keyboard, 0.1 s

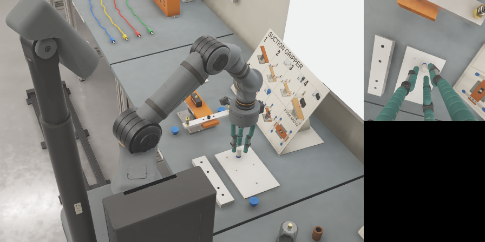R 211 1215 1195, 0 100 0, 4 0 100, 32. Base. Camera 1273, 0 67 74, 100 0 0

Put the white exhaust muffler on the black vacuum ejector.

> f7
